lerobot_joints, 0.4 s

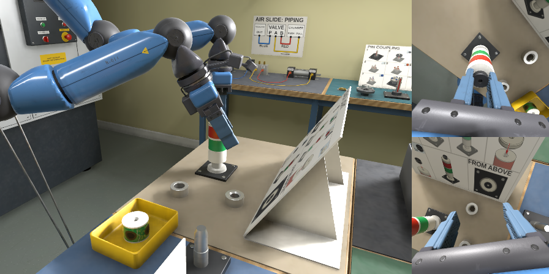R joints -15 15 96 -8 -83 -165, 618 -102 1059, 50 -1 -86, -1 -100 0, 80. L joints -11 34 68 0 -102 -167, 623 113 1034, 0 0 -100, 4 -100 0, 27. Torso joints 845. Base. Camera 527 -702 1296, 7 92 -38, 100 -7 1
{"right_j1.pos": -15.1, "right_j2.pos": 15.3, "right_j3.pos": 96.4, "right_j4.pos": -7.9, "right_j5.pos": -82.6, "right_j6.pos": -165.3, "right_grip.pos": 85, "left_j1.pos": -10.8, "left_j2.pos": 34.0, "left_j3.pos": 67.7, "left_j4.pos": -0.2, "left_j5.pos": -101.7, "left_j6.pos": -167.2, "left_grip.pos": 28, "t1.pos": 845.0, "forward.pos": 0.0, "left.pos": 0.0, "turn_left.pos": 0.0}

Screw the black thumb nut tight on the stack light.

{"right_j1.pos": -15.1, "right_j2.pos": 15.3, "right_j3.pos": 96.4, "right_j4.pos": -7.9, "right_j5.pos": -82.6, "right_j6.pos": -165.3, "right_grip.pos": 85, "left_j1.pos": -10.9, "left_j2.pos": 33.9, "left_j3.pos": 68.1, "left_j4.pos": -0.2, "left_j5.pos": -101.9, "left_j6.pos": -167.8, "left_grip.pos": 71, "t1.pos": 845.1, "forward.pos": 0.1, "left.pos": -0.1, "turn_left.pos": 0.0}
